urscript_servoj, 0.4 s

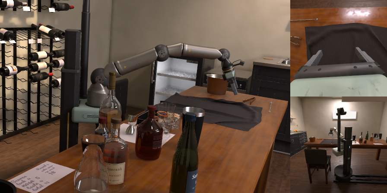R joints 3 58 -3 36 1 59 17, 843 -51 908, 45 -4 -89, -33 -93 -12, 110. Torso joints 370. Base. Camera 69 -2072 1331, 11 97 -24, 99 -10 8
servoj([0.0439, 1.0078, -0.0460, 0.6245, 0.0255, 1.0372, 0.3044])
rq_move(0)
set_torso([0.370])
set_base([0.000, 0.000, 0.0000])

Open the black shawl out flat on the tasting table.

servoj([0.0437, 1.0069, -0.0378, 0.6113, 0.0318, 1.0716, 0.3014])
set_base([0.000, 0.000, -0.0004])
